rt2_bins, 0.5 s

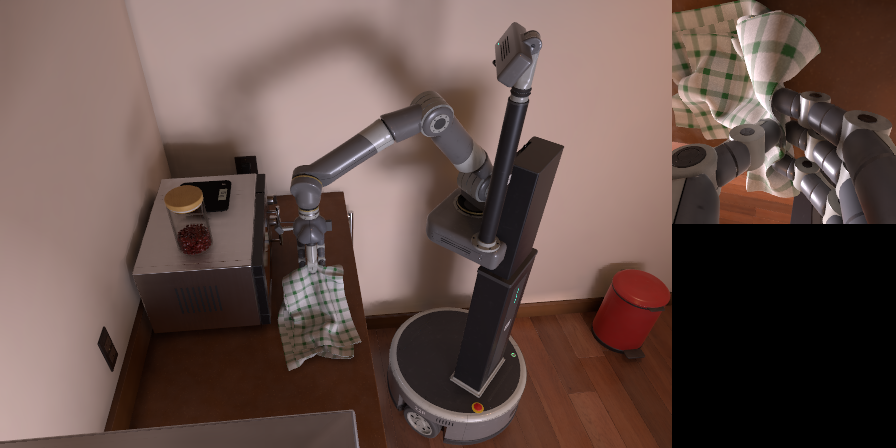R 307 571 1076, -12 12 -99, 70 -70 -17, 1, tips 0 -15 175, 30 -1 176, 0 9 179, -30 -1 175. Camera -479 1373 2166, 50 -58 -64, -77 -64 -1

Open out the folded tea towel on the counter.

0 149 105 106 118 118 128 255 128 128 128 128 128 128 128 128 128 128 128 128
